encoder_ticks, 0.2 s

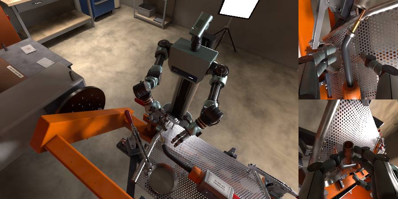R joints 76 -20 49 36 -105 -99, 642 110 1141, 2 67 -74, -69 54 48, 13, tips 0 -15 145, 12 17 146, -12 15 146. L joints 60 12 87 32 -106 -6, 698 240 1151, 61 -33 -72, -71 18 -68, 52, tips 0 34 145, 12 -34 147, -12 -34 147. Torso joints 652. Camera 1108 279 1938, -55 -32 -78, -57 82 7
2914,1820,2601,2455,853,924,13,0,-15,145,12,17,146,-12,15,146,2732,2190,3043,2417,838,1983,52,0,34,145,12,-34,147,-12,-34,147,652

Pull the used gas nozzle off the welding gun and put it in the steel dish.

2965,1815,2522,2453,870,910,1,0,9,133,12,-6,135,-12,0,139,2737,2223,3023,2553,840,1946,52,0,34,145,12,-34,147,-12,-34,147,652
